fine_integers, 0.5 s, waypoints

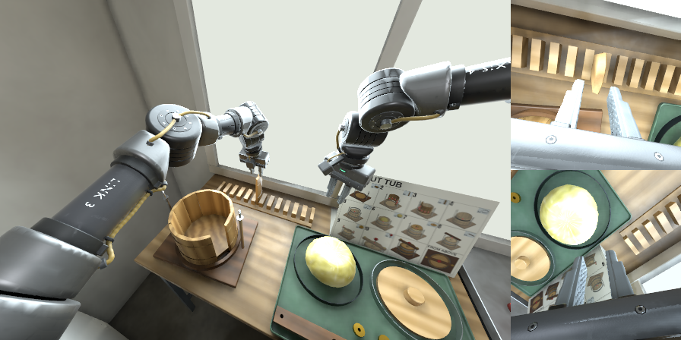R 501 -194 314, -1 -1 -100, 70 71 -1, 25. L 711 55 215, 23 -8 -97, -33 -94 0, 30. Base. Camera 137 7 682, 78 7 -62, 9 -100 0
50083,-19415,31407,-11850,-29039,133,2500,71086,5535,21518,30341,-5135,3793,3005,0,0,0

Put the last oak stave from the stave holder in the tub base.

50028,-19363,31447,-11849,-29038,133,2500,72563,4841,20993,30503,-4487,3941,3005,-1,-2,5
